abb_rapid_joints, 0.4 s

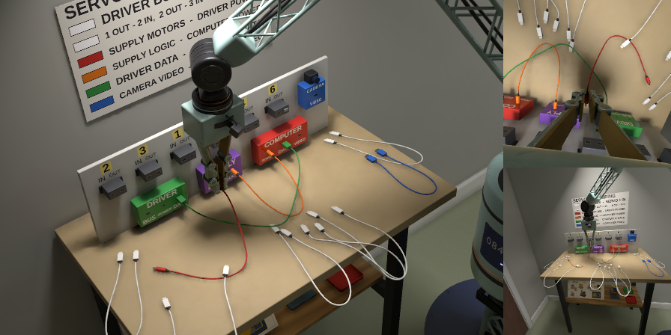R joints 32 32 96 -4 48 59, 703 -434 118, 2 -7 -100, 100 4 2, 9. Torso joints 61. Base. Camera 1314 684 1198, -41 -65 -64, -81 59 -8
MoveAbsJ [31.6,32.3,96.3,-3.9,48.1,58.8], vmax, fine, tool0;
g_MoveTo 9.4;
Set_torso [60.7];
Set_base [0.0,0.0,0.0];

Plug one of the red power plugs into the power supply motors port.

MoveAbsJ [34.3,33.7,98.8,-4.8,45.4,59.0], vmax, fine, tool0;
g_MoveTo 0.3;
Set_base [-0.1,0.0,0.0];
